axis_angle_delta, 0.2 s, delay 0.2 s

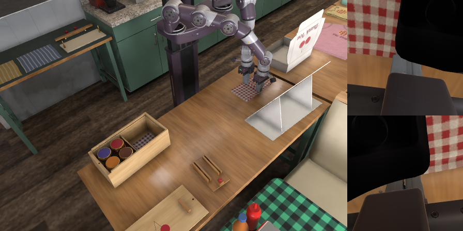R 498 85 18, -4 0 -100, 0 100 0, 8. L 392 86 20, 9 -1 -100, 0 -100 1, 3. Base. Camera 1223 -981 1092, -60 36 -71, 60 79 -10

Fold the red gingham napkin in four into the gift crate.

right position: 0.0 0.0 2.6; rotation: 0.22 -0.97 0.03 0.1; gripper: 0.7
left position: -0.1 0.0 2.5; rotation: 0.54 0.84 -0.06 0.2; gripper: 0.0
base: 0.0 0.0 0.0
